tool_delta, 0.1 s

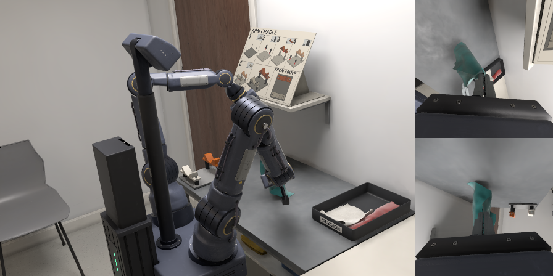R 173 772 1537, 2 52 86, -97 21 -10, 2. L 146 590 1686, 58 82 -6, 82 -57 4, 2. Base. Camera 913, -4 35 93, 99 11 0

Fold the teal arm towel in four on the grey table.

R496490489498508496499 L505497500497492515499 B500500500
